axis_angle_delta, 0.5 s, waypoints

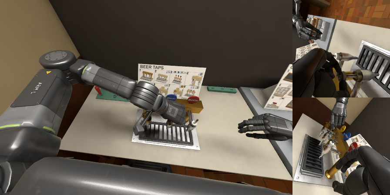R 251 -387 222, 14 38 -91, 31 86 40, 26, tips 15 26 124, 24 67 126, 7 68 126, -10 40 66, -21 39 60. L 285 -87 221, 43 -14 -89, 34 94 2, 10, tips 17 -29 107, 18 -63 108, 6 -44 68, -10 -42 60, -21 -41 54. Base. Head 7 52. Camera 74 6 631, 60 8 -80, 12 -99 0

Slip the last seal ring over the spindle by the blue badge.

right position: 0.0 0.0 0.0; gripper: 2.6; thumb: 0.0 -0.1 0.0; index: 0.0 -0.1 0.0; middle: 0.0 0.0 0.0; ring: 0.0 0.0 0.0; little: 0.0 0.0 0.0
left position: 0.1 0.0 -0.7; gripper: 0.8; thumb: -0.1 -0.1 0.0; index: 0.1 0.3 -0.2; middle: 0.0 0.0 0.0; ring: 0.0 0.0 0.0; little: 0.0 0.0 0.0
head: -0.1 0.0
